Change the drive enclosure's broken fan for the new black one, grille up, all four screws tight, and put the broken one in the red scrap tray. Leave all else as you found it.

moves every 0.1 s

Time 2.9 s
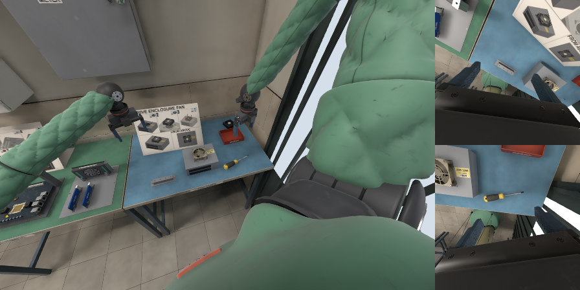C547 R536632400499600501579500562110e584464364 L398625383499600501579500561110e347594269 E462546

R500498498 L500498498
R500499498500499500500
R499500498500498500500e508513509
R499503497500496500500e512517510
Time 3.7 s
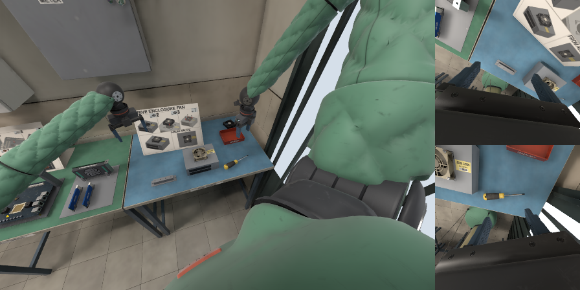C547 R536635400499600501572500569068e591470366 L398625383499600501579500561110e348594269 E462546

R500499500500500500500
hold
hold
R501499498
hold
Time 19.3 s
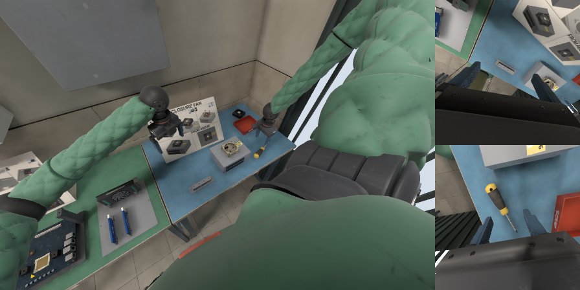C550 R571670400499600499439500580065e615499374 L451624354500600501561499580110e360609276 E462550

R511510498501487500500
R509508498501489500500
R507506498500491499500
R505504498500493499500
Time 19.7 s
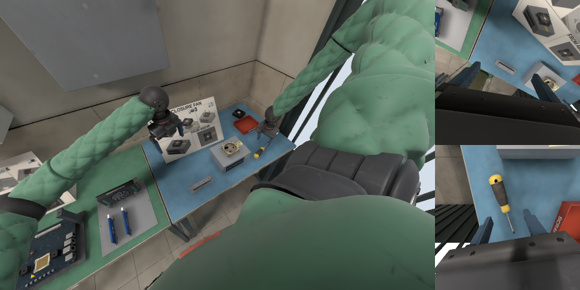C550 R574674400500600499428500569065e616502375 L451624354499600501561499580110e360609276 E462550

R503502498500496500500e498508505
R502500498500497500500
hold
hold
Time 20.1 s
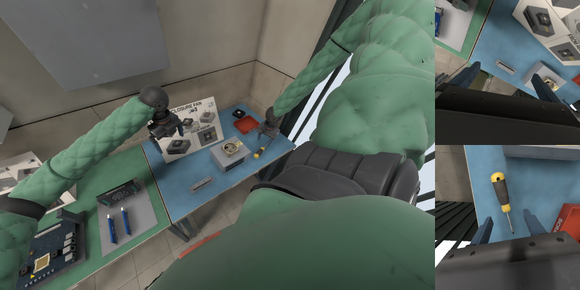C550 R575675400500600499425500566065e615502375 L451624354500600501561499580110e360609276 E462550

hold
hold
R500498497
R499497496
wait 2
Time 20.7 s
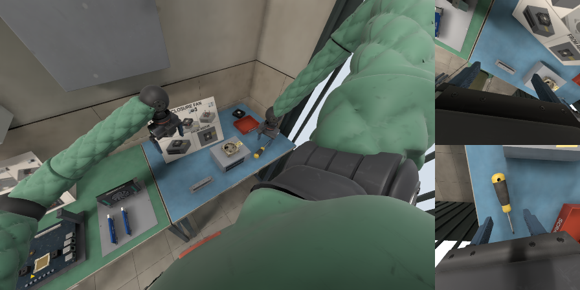C550 R575675399500600499425500566065e615502375 L451624354499600501561499580110e360609276 E462550

hold
R500502498
R500506497
R501510497
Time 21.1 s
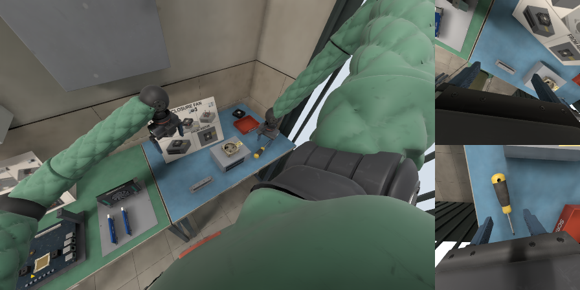C550 R575677399500600499425500566065e616503376 L451624354500600501561499580110e360609277 E462550

R501514498501500500500
R500517498
R500517497
R500516497
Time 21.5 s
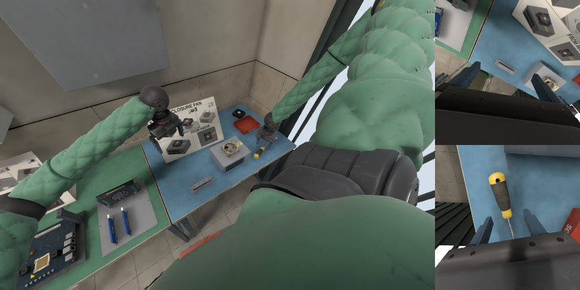C550 R575684399500600500425500567065e620512376 L451624354499600501561499580110e360609276 E462550

R500516498
R500516497
R501515497
R501512497e504522503
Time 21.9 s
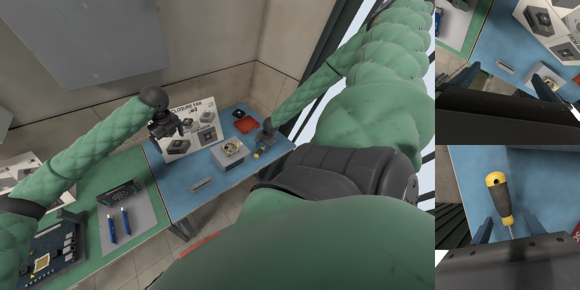C550 R575692399500600500425500567065e624521377 L451624354500600501561499580110e360609276 E462550

R500507498
R500503497
hold
hold
